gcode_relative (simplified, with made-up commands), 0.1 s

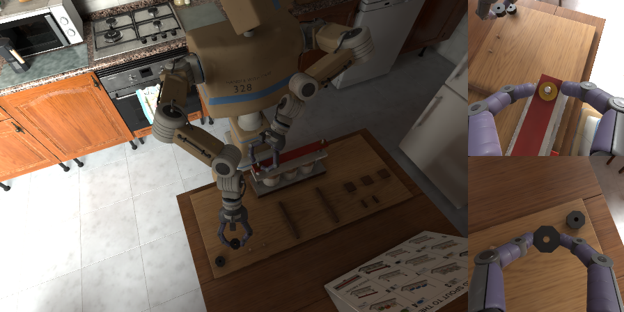R 598 -294 88, 50 -18 -85, -35 -94 -1, 27, tips 0 -21 146, 0 22 146. L 404 -131 179, 24 -60 -76, -93 -38 0, 29, tips 0 25 131, 0 -21 131. Base. Camera 860 -330 963, -55 14 -82, 35 94 -7

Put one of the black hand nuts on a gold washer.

T1 G91 G1 X-13.5 Y9.1 Z17.1 A-0.1 B0.1 C0.9 S12.1
T2 G91 G1 X-2.0 Y7.1 Z6.4 A0.0 B0.0 C0.7 S34.3
